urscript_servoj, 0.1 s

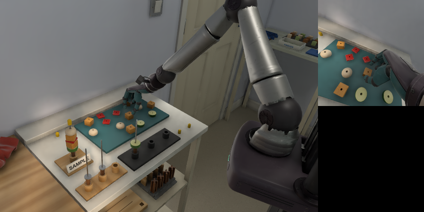R joints 39 48 27 104 16 -6 -16, 604 -105 58, 11 29 -95, 93 -36 0, 23, tips 15 21 124, 16 73 125, 6 43 74, -10 40 66, -22 39 60. Torso joints 680. Camera 158 738 710, 29 -78 -55, -91 -40 9
servoj([0.6856, 0.8316, 0.4658, 1.8089, 0.2743, -0.0970, -0.2761])
rq_move(195)
set_thumb([0.015, 0.021, 0.124])
set_index([0.016, 0.073, 0.125])
set_middle([0.006, 0.043, 0.074])
set_ring([-0.010, 0.040, 0.066])
set_little([-0.022, 0.039, 0.060])
set_torso([0.680])

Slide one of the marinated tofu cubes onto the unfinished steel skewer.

servoj([0.6865, 0.8419, 0.4673, 1.8075, 0.2712, -0.1045, -0.2777])
set_index([0.015, 0.073, 0.125])
set_middle([0.006, 0.044, 0.074])
set_little([-0.021, 0.039, 0.060])
